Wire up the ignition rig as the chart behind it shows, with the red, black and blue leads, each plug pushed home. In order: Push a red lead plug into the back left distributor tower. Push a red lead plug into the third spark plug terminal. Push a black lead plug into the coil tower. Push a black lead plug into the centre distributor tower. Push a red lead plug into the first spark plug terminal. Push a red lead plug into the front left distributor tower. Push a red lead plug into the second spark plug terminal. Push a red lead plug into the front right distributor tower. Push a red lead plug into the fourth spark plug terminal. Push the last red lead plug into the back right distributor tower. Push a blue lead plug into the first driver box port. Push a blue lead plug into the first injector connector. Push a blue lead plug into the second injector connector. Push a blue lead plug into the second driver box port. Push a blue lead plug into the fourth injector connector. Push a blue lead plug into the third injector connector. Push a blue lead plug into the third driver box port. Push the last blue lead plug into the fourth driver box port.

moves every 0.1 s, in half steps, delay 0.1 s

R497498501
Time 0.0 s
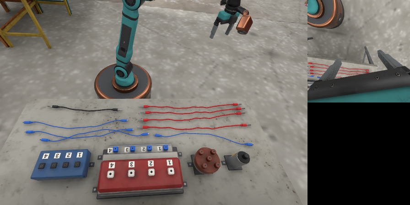C554 R604605457500600500589500545110

B504502500
B514506500
B527513500
B539519500
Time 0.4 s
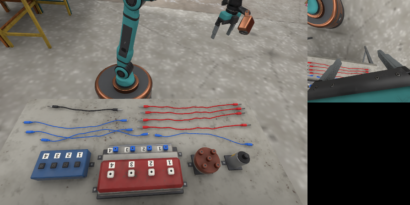C554 R606605454500600500589500545110

R500498500 B549524500
B555526500
B557527499
B555526499
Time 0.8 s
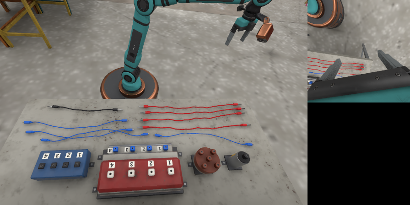C554 R625605440500600500589500545110

B549523500
B539519500
B527513500
B513506500
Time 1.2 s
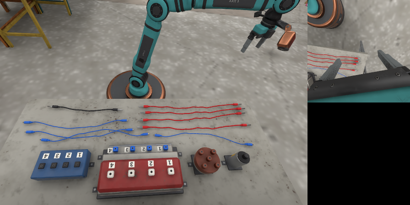C554 R641605427499600500590500545110

hold
hold
hold
hold
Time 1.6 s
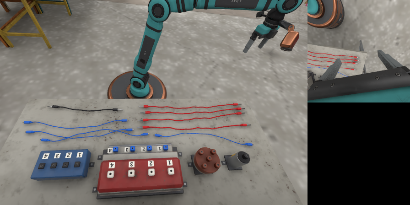C554 R642605426500600500589500545110

R497498501 E494502
E473512
E442525
R497496501 E411539
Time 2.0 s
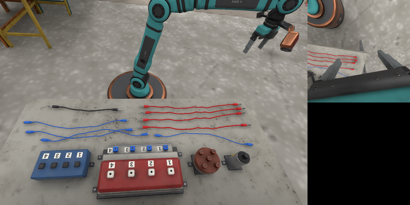C554 R642605426500600500590500545110

E395546
E399544
E426532
hold
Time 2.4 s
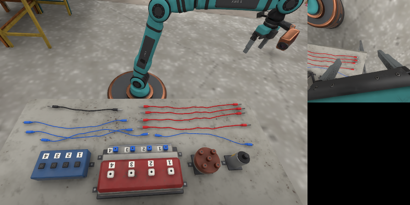C554 R642605426500600500590500545110

hold
hold
hold
hold
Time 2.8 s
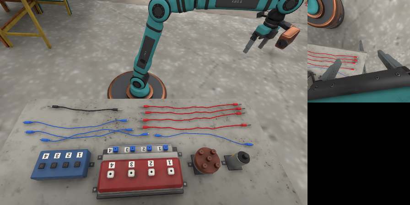C554 R642605426500600500590500545110

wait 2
E510510
E535533
E568563
E594588
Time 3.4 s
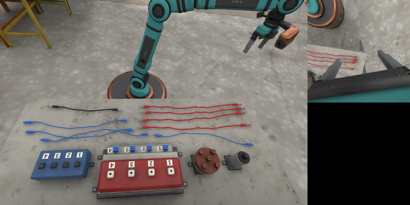C554 R642605426500600500590500545110

E602595
E587582
E556553
hold
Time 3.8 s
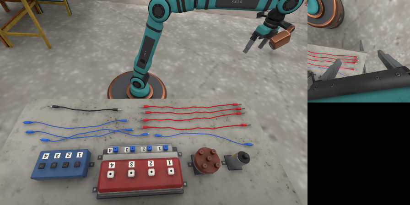C554 R642605426500600500590500545110

hold
hold
hold
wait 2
E504501
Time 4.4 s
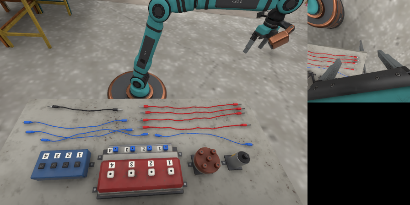C554 R642605426500600500590500545110

E522506
E552514
E585523
E608530
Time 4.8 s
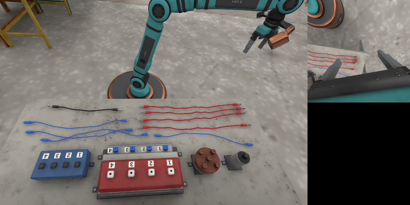C554 R642605426500600500590500545110

E613532
E597527
E564518
hold
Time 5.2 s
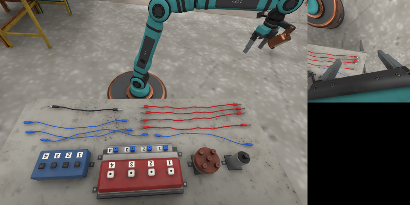C554 R642605426500600500589500545110

hold
hold
hold
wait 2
R495508488500502500460
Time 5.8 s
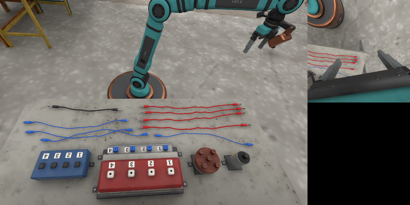C554 R642605426500600500590500545110

R493520474502506501460
R491536455504520502460
R493548441508536502460
R491556432512554503460
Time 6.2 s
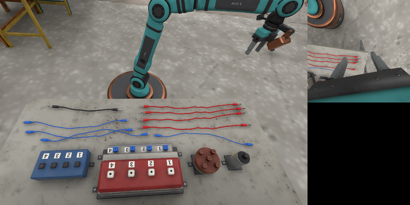C554 R642608423499600501591500542064

R492562428514566503500
R491564426516574503500
R491562427516578501500
R491560425516578498500
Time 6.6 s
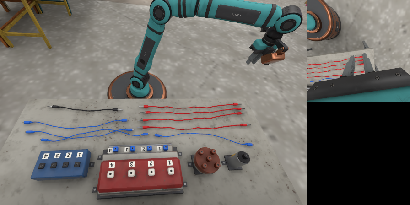C554 R641618412499600509600500510024

R489560424518578496500
R491562425517578494500
R491564426517578492500
R491564427514578491500
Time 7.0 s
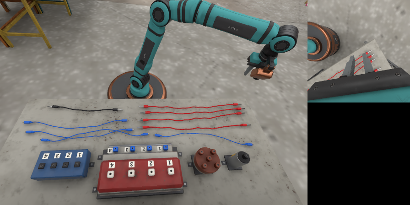C554 R640628399506598518594500466024

R494562427513578489500
R493562429511578488500
R494564428513578487500
R493566428510578484500
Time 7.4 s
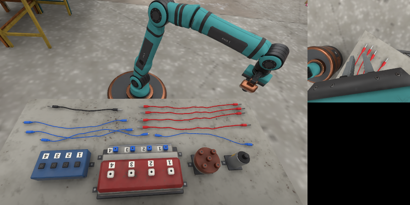C554 R639639387520596520571500429024

R494568428508578483500
R494568432505572484500
R496566440504564487500
R498562452502546490500
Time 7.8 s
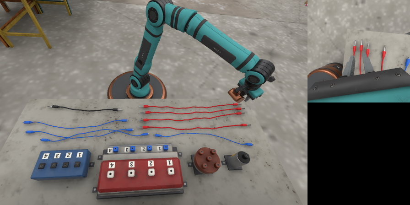C554 R639650376535593514535501406024

R501556465500532494500
R502544478
R502530488498508498500
hold
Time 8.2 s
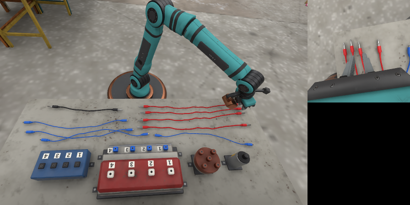C554 R639660369541591506513501401024

hold
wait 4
R496496501
R496494501
hold
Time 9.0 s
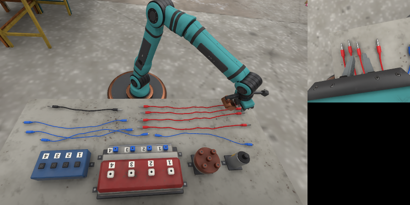C554 R639663368542591505512500401024

hold
hold
R502512502
R508528503
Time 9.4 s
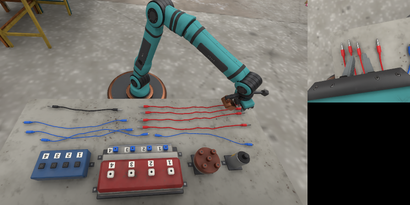C554 R639662368542591505512500401024

R514550504500502500500
R516562502
R516562502
R514552504
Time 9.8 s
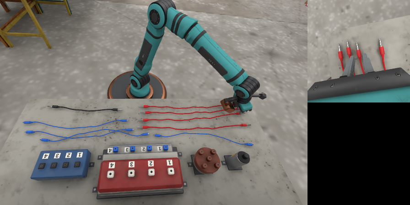C554 R642670369542591505511500401024

R510536503
R506522503
hold
hold
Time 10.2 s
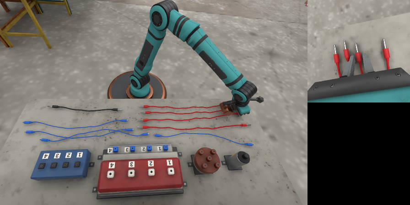C554 R644677369542591505511500401024

hold
hold
R498498502500500500476
hold
hold
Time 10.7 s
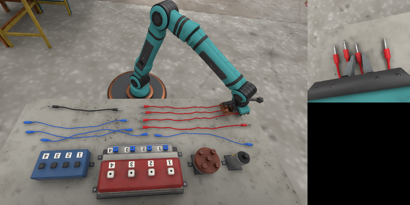C554 R644677369542591505511500401014

hold
R498486500
R498470498
R494442495500498502500
R489414489499496506500
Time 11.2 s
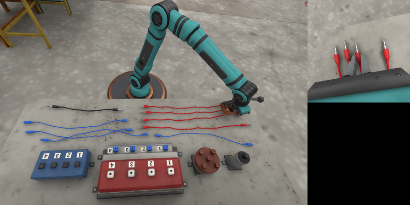C554 R644675369542591505511500401013

R478392477498490516500
R464380461496482532500
R449380445492474545500
R439388429487468557500
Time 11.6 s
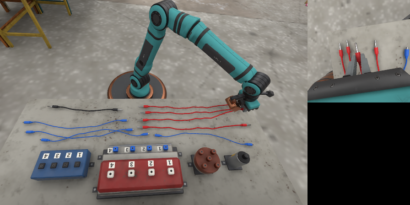C554 R640659365532595506518500402013

R428400420481464562500
R421412412478462564500
R412424404474462563500
R406436397472462564500
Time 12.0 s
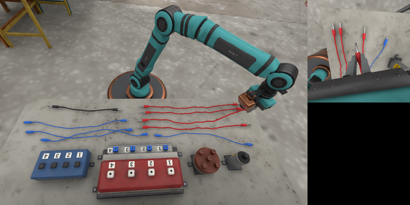C554 R629643352499600499537500407013

R403446391467462562500
R401458389464462560500
R404468386460462558500
R403474384457462556500
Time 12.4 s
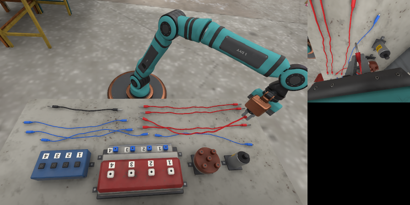C554 R614635335469593479556500417013

R403482382455462554500
R403488380452460551500
R404494381449460549500
R404500384448460544500
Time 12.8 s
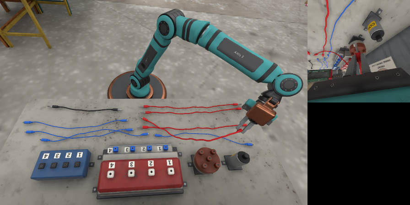C554 R599633316452572450572500430013

R410510387452464539500
R418516394459470529500
R429522405472480519500
R444524422484488511500
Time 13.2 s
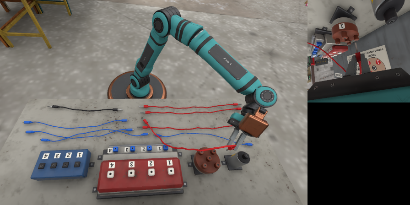C554 R585634298451547426583500445013

R459522443492494505500
R472518463
R483508480
hold
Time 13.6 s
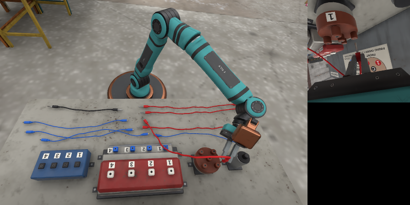C554 R579638288452541422585500448013

hold
R497498499
hold
hold
hold
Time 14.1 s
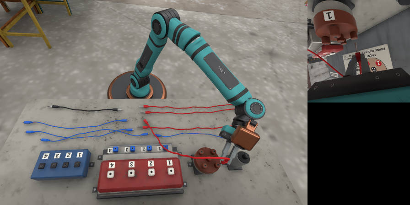C554 R578638287452541422585500448013

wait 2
R497500502498500501500
R497502502497500502500
R497506502495500503500
R497506502493500504500
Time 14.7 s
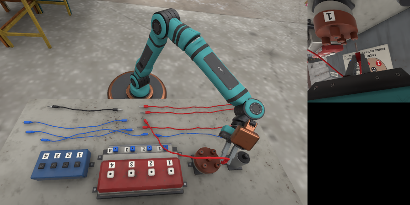C554 R578639287452540422585500448013

R499508503
R499510503
R499512503
R497512502
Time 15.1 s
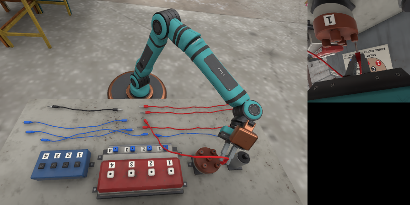C554 R578641288451537421585500448013

R496512500
R496512500
R497512502
R497512502501500502500
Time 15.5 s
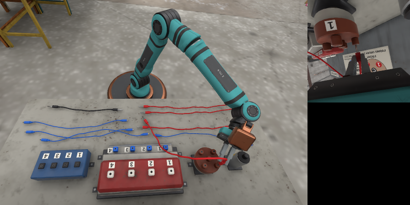C554 R578643288452537421585500448013

R498512501
R498514501
R497518499
R497518499
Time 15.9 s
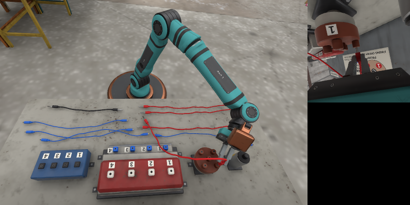C554 R578645288452537421585500448013

R497518499
R496520500
R496524500
R496524500
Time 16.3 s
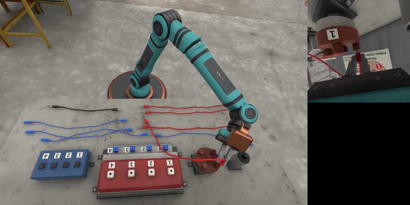C554 R578647288451536420585500448013

R496522500
R497520502
hold
R498498501502500499500
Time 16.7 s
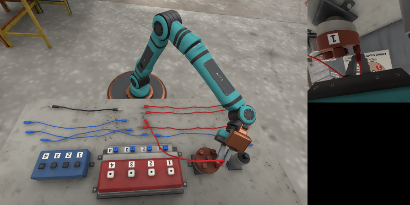C554 R578648288452535420586500448013

hold
hold
hold
hold
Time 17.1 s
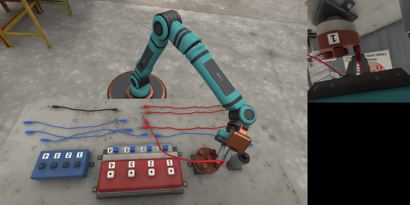C554 R578648288452536420586500448013

hold
R497498502502500499500
hold
R497500502
hold
R497502502
hold
hold
R498498501500500500500
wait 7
R498498501500500500515
R498498501500500500511
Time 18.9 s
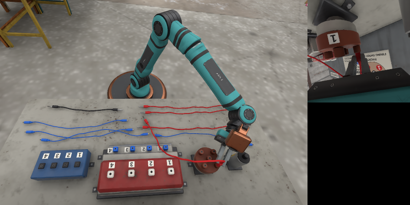C554 R578648288452536420586500448013

hold
hold
hold
R498496501500500500506
hold
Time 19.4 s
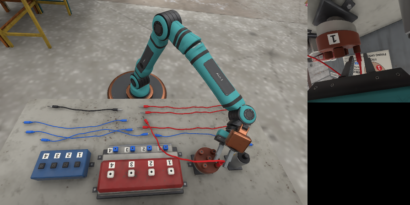C554 R578649288452536420586500448027

hold
R499496505
R506492517502500499500
R513484534
R522472559503498498500
